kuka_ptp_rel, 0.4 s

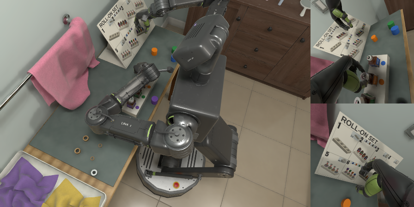R joints 58 105 -53 134 -113 69 -117, 351 -426 982, 0 1 -100, 91 -42 -1, 33, tips 15 23 124, 23 71 125, 6 71 125, -10 41 66, -21 39 60. L joints 76 -2 -92 119 39 -79 61, 272 -176 893, 10 -1 -99, -50 87 -6, 11, tips 14 -28 124, 18 -64 125, 7 -44 63, -10 -43 56, -22 -42 51. Torso joints 381. Base. Camera 95 491 1836, 7 -49 -87, -97 -25 6

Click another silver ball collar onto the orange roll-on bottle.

R: PTP_REL {A1 -0.01, A2 -0.01, A3 -0.01, A4 -0.05, A5 0.01, A6 -0.02, A7 -0.03}
L: PTP_REL {A1 -0.60, A2 0.03, A3 -0.71, A4 -0.32, A5 -0.85, A6 0.44, A7 0.05}
L: GRIP(0.0)
L: SET_thumb({thumb_x 1.0, thumb_y -0.9, thumb_z -0.5})
L: SET_index({index_x 0.3, index_y 1.1, index_z -0.4})
